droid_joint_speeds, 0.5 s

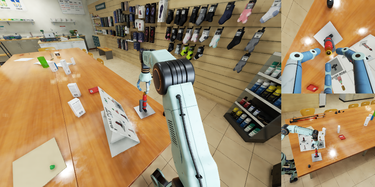R joints 31 25 67 6 79 -128, 484 -274 238, 0 0 -100, -12 99 0, 49, tips 0 -32 146, 28 16 147, -28 16 147. Torso joints 155. Base. Camera 48 153 650, 61 -53 -59, -66 -75 0

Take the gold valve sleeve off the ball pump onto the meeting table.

[-0.01, 0.02, 0.08, 0.00, -0.11, 0.00, 0.65, 0.000, 0.000, 0.000, 0.000, 0.000, 0.000, 0.000, 0.000, 0.000, 0.000, 0.000, 0.000, 0.000]
